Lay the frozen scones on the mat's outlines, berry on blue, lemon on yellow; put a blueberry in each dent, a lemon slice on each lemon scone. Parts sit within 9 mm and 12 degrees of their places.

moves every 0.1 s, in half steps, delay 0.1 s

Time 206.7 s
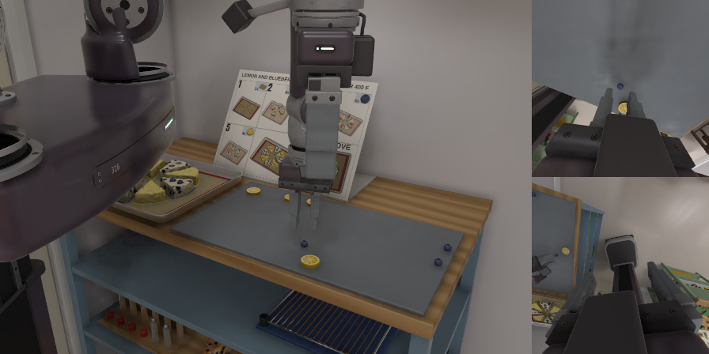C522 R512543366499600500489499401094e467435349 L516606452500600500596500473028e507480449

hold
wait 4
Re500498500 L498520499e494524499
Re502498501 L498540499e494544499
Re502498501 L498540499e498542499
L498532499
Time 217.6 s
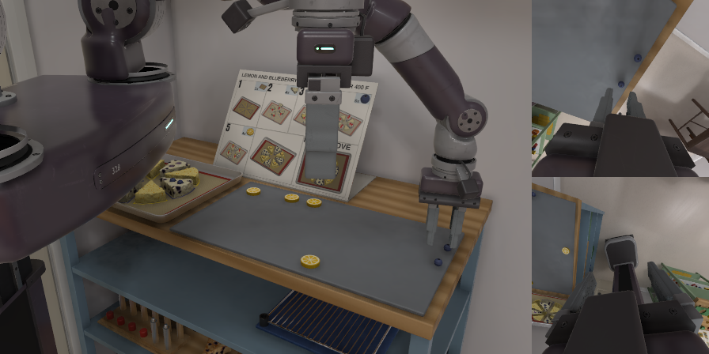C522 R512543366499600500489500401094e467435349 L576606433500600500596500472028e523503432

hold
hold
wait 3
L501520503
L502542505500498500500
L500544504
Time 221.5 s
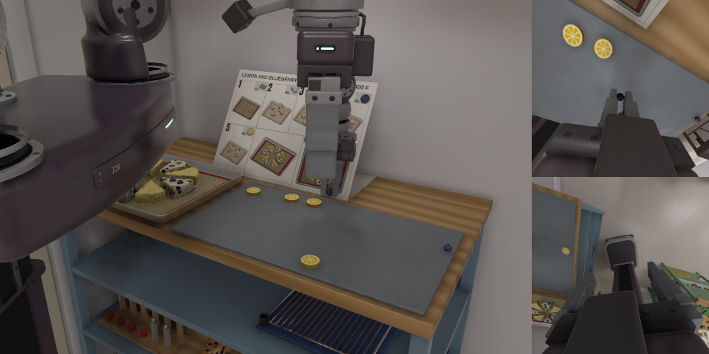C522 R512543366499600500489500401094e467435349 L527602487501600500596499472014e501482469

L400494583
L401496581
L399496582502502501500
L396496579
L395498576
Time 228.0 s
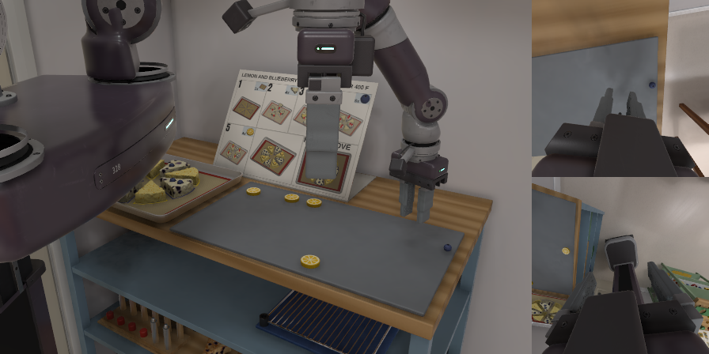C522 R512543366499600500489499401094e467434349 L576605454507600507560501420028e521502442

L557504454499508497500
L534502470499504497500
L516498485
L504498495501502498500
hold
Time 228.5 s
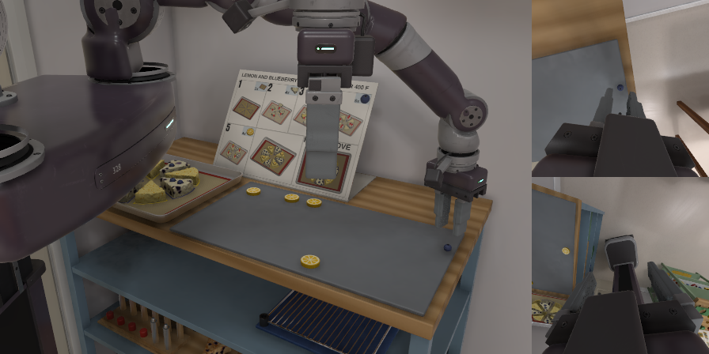C522 R512543366499600500489500401094e467434349 L585606447508599506557501418028e523510438

hold
hold
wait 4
L498518499
L498540499
L498542499
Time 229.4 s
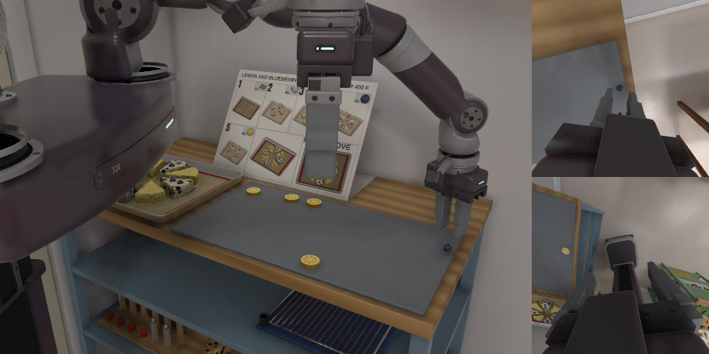C522 R512543366499600500489500401094e467434349 L585609447508599506557501417028e523515438

L500530500
L498518499
L496510498
hold
L498498499
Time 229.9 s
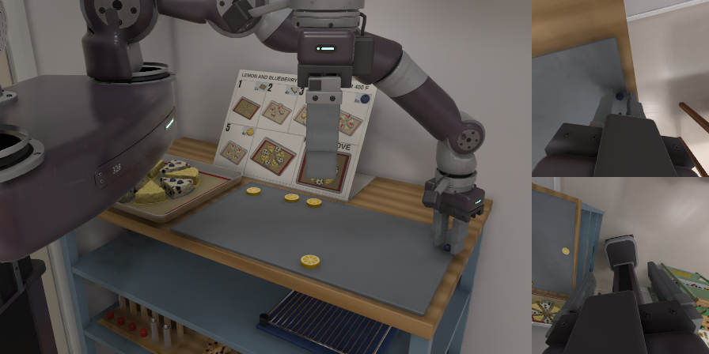C522 R512543366499600500489500401094e467434349 L585616447508599506557501418028e522522438

hold
L498498499501500498484
hold
L496496498
hold
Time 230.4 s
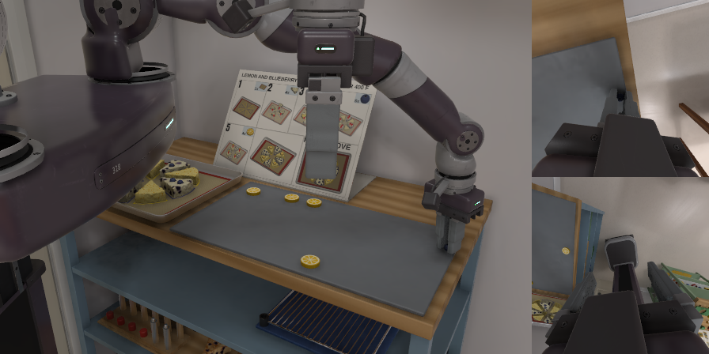C522 R512543366499600500489500401094e467434349 L586616447509599507556500417014e522521438

L496488498
L496474498500500500497
L498458499
L498450499
L496458498
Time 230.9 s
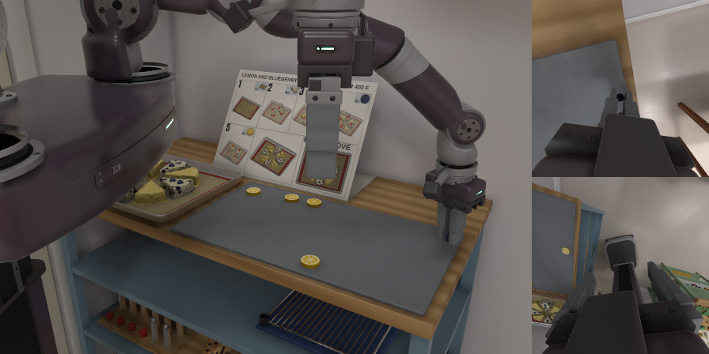C522 R512543366499600500489500401094e467434349 L586608447509599507556500417014e523512438

L496478498499500502500
hold
hold
hold
L481496511
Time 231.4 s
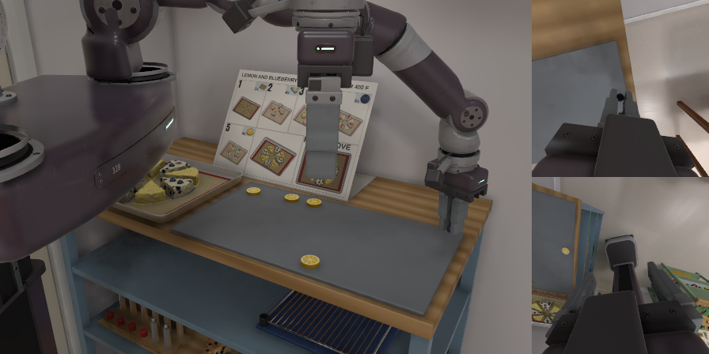C522 R512543366499600500489500401094e467434349 L586606447508599506556500417014e523510438

L461494526
L437492543500498500500
L418490556
L404488567500498500500
L397488573500496500500
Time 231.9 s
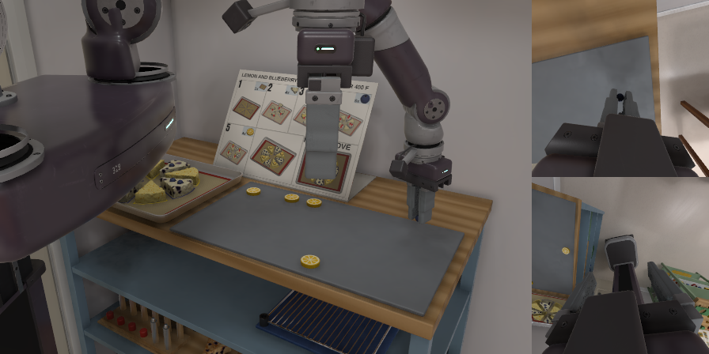C522 R512543366499600500489500401094e467434349 L568604460509599506557500418014e518495447

L396490574
L396490574501498503500
L394492573501496503500
L395492572
L396492574
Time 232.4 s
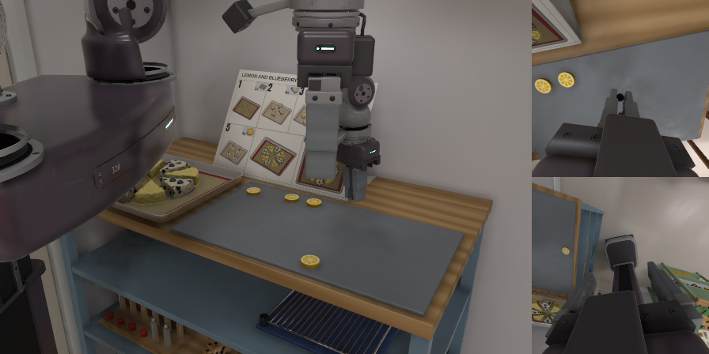C522 R512543366499600500489500401094e468435349 L539602481509599506560499420014e505484462

L396494574501498503500
L396494574501496503500
L395494576
L393496575500496500500
L393498575
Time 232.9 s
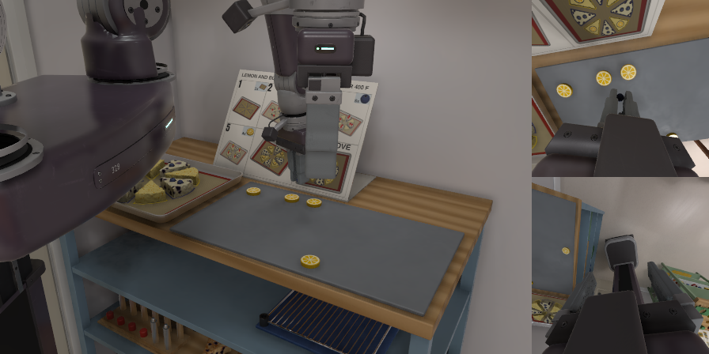C522 R512543366499600500489500401094e468435349 L511601502509599506562499421014e488480478

L395498576
L394500573501496503500
L394500573
L395500576
L393502575502498501500
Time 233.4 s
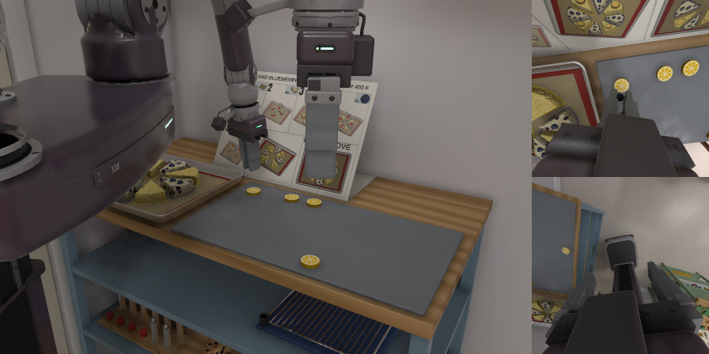C522 R512543366499600500489500401094e468435349 L483602523509599506563499422014e467482491

L395502576502496501500
L395502576
L396504574501496503500
L396504574
L398504575502498501500
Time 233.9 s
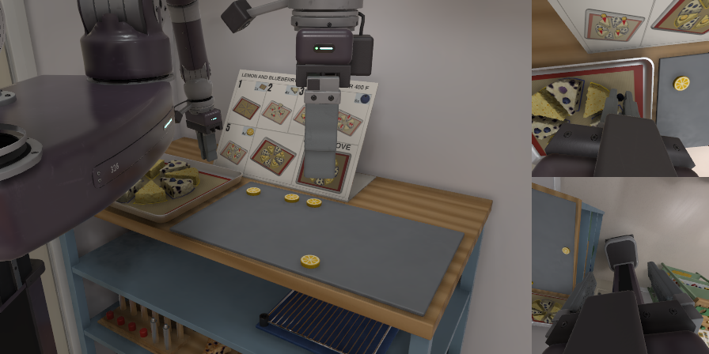C522 R512543366499600500489500401094e468435349 L454603544508599506565499424014e448490499

L408504567502498501500
L420502557
L443500541502498501500
L464500525
L483500512
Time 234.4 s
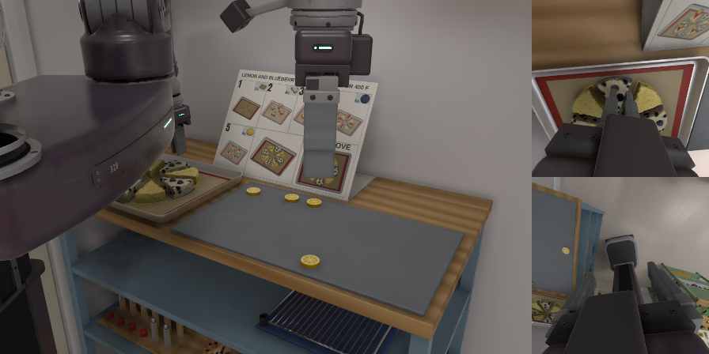C522 R512543366499600500489500401094e468435349 L436604558509599506566499425014e437500504

hold
hold
hold
hold
hold
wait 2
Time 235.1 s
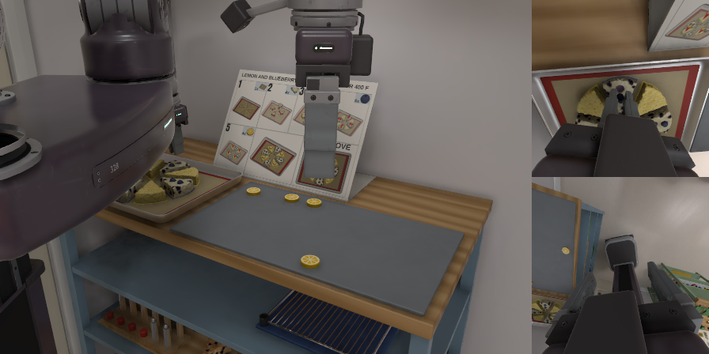C522 R512543366499600500489500401094e468435349 L435604559508599507566500425014e437500504

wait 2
L501514498
L500530500
L500528500
L501520498
L501512498
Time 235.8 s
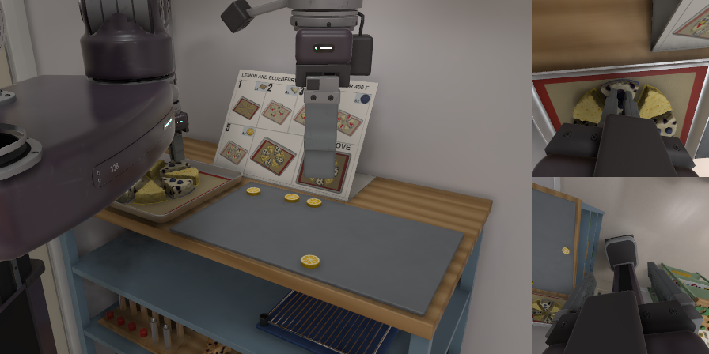C522 R512543367499600500489499401094e468435349 L435610559508599507566499425014e437506504

L499506497502500501506
L499500497
hold
hold
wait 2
L503480495
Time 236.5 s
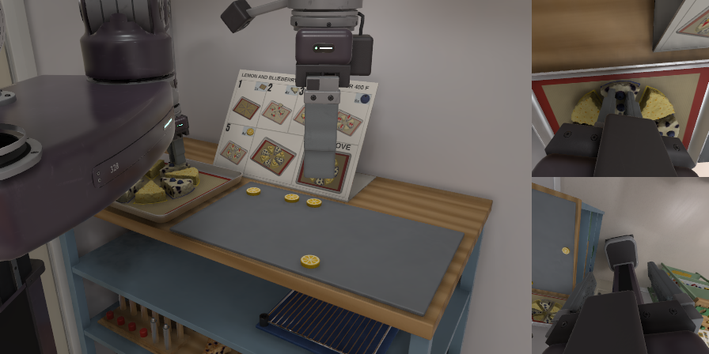C522 R512543366499600500489499401094e468435349 L435611559508599507566500425020e437507504

L511462490500498500500
L540464468497492501500
L570474447496484503500
L587484433496480505500
L598490425494480504531
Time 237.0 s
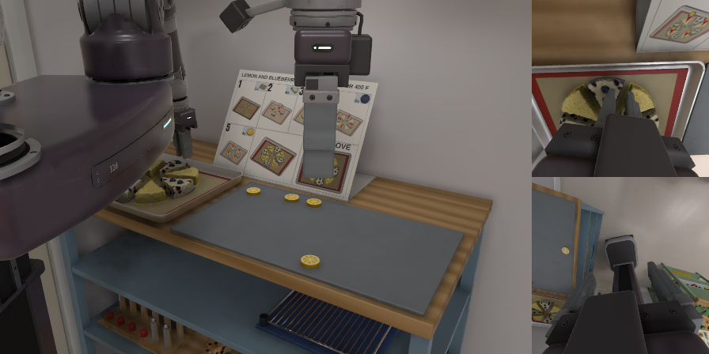C522 R512543366499600500489499401094e468435349 L446604551506600507573501431020e446493501

L601494422494480504500
L601498422494478504500
L601504422495478502500e573490473
L598506425495480502500e569498471
L586506430495482502500e562500472
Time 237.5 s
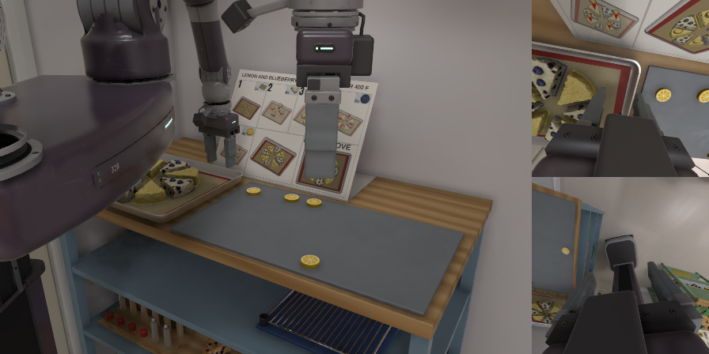C522 R512543366499600499489499401094e467435349 L474605530501600503585501447051e466487494

L573506444496484500500
L553506459496488500500
L532504471496492498500
L516502485
L504498495498500499500
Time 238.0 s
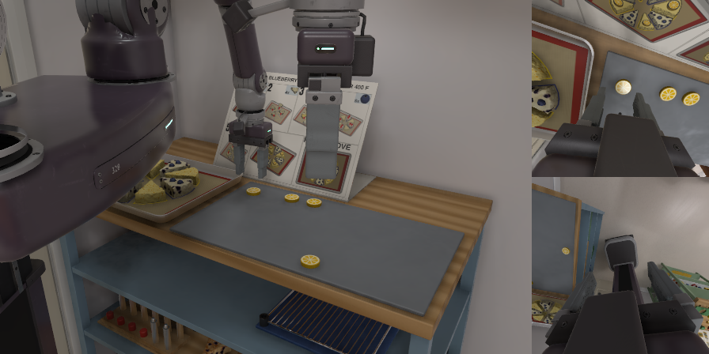C522 R512543366499600500489499401094e468435349 L489606518500600500590500457051e475487489

hold
hold
L499522497
L499544497
L501546498
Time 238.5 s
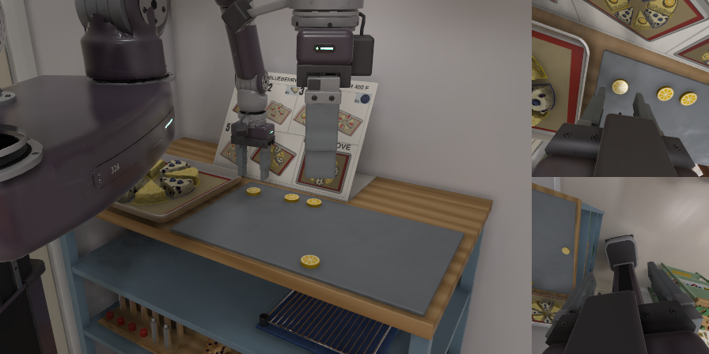C522 R512543366499600500489500401094e468435349 L490610518500600499590500457051e476492490

L501534498
L499520497
L498510499
hold
hold
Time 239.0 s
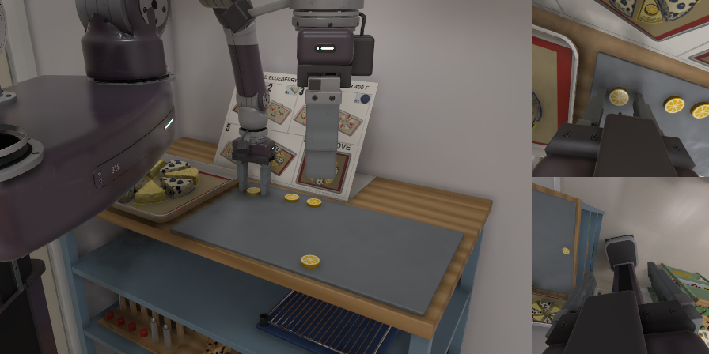C522 R512543366499600500489500401094e468435349 L490617518500600499590500457051e476497491

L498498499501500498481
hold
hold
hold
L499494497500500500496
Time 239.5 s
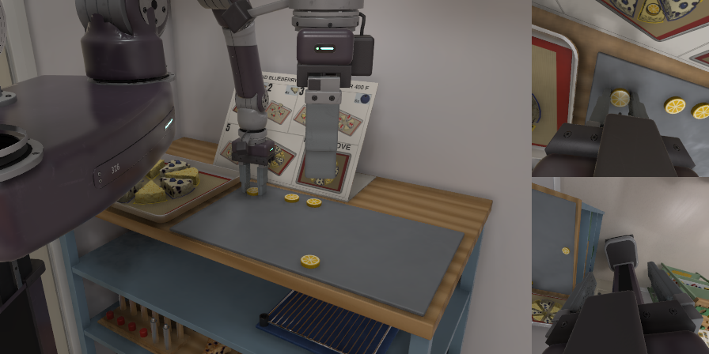C522 R512543366499600500489499401094e468435349 L490617518500600500590499457035e476497491

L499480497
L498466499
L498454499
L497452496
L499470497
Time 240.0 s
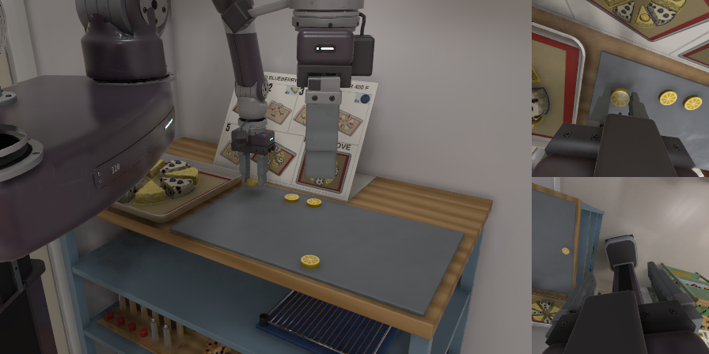C522 R512543366499600500489499401094e468435349 L490608518501600500590500457036e475489490

L498490499
L498498499
hold
L496498500
L481496507502500501500
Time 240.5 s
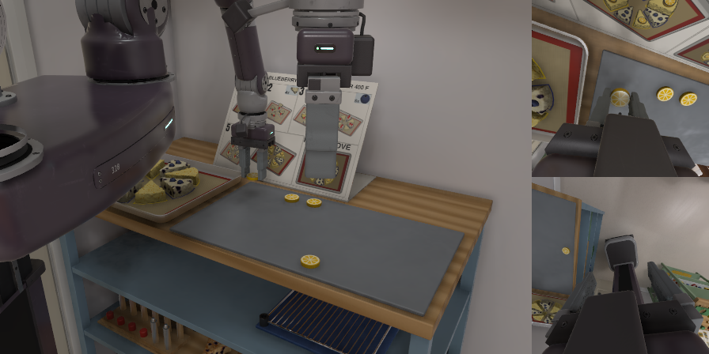C522 R512543366499600500489499401094e468435349 L490607518500600500590500457035e475488490

L463492518
L438490532
L417488544
L403486554
L394488560
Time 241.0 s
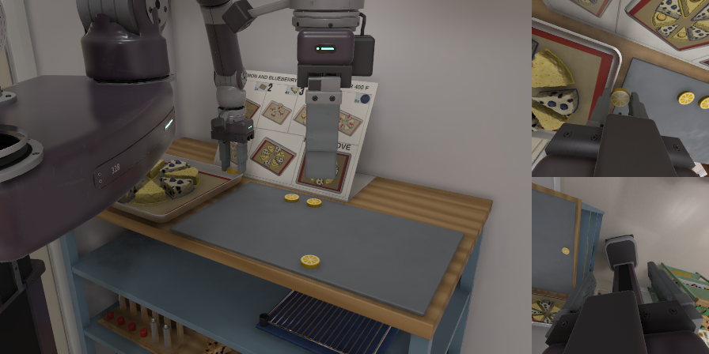C522 R512543366499600500489500401094e468435349 L472605529501600500590499457035e462487495

L391490561
L389492560
L389494560
L391498561
L391502561
